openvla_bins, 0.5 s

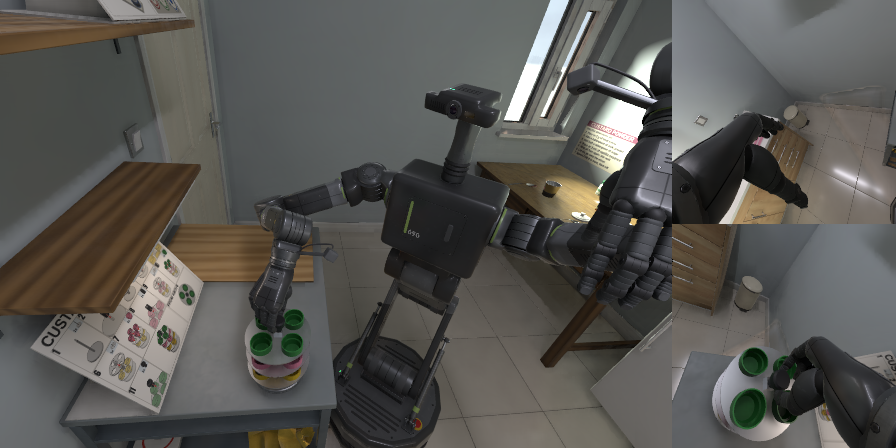R -136 226 706, -9 82 56, -34 50 -79, 14, tips 10 26 124, 17 66 125, 7 45 69, -10 41 63, -21 40 56. L 297 39 355, -9 83 56, 55 -42 72, 96, tips 15 12 123, 21 -106 124, 4 -106 125, -13 -107 122, -28 -104 102. Base. Camera 783, 9 -82 -56

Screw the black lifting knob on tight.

128 128 128 128 128 128 59 128 116 130 126 140 130 128 128 128 128 128 128 128 128 128 128 128 128 128 128 128 255 128 128 128 128 128 128 128 128 128 128 128 128 128 128 128 128 128 128
